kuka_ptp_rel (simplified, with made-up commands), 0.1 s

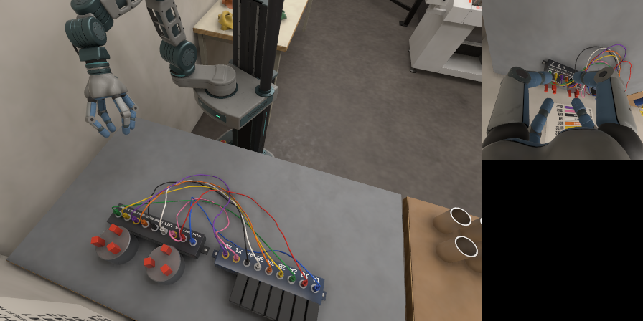R joints 51 -56 2 104 -37 46 -61, 556 58 250, 30 44 -84, -21 89 39, 59, tips 0 -39 157, 40 0 158, 0 39 158, -40 0 158. Torso joints 588. Base. Camera 672 662 806, -42 -36 -83, -67 74 2

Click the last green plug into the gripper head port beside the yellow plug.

END
